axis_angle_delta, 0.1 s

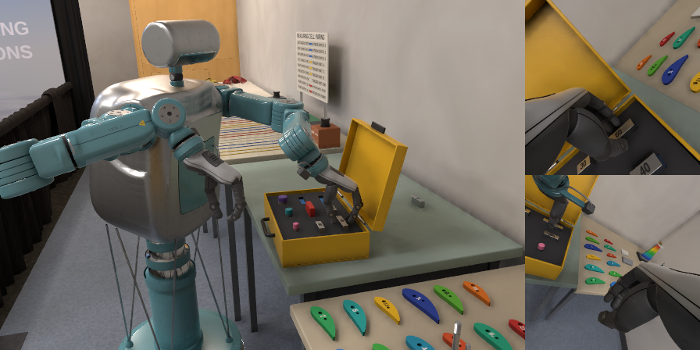R 425 -337 982, 0 0 -100, 100 -1 0, 16, tips 15 31 125, 22 62 126, 4 62 125. L 604 -76 882, 2 -3 -100, -88 -48 0, 24, tips 16 -27 124, 21 -66 126, 4 -66 125. Base. Camera 838 -1060 1347, -39 86 -33, 92 40 -5

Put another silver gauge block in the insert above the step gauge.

right position: 0.0 0.0 0.0; gripper: 1.6; thumb: -0.1 0.0 0.0; index: 0.0 0.0 0.0; middle: 0.0 0.0 0.0
left position: -0.9 1.2 1.4; gripper: 3.2; thumb: -0.1 0.4 0.0; index: 0.0 -0.4 0.0; middle: 0.0 -0.4 0.0
base: 0.0 0.0 0.0
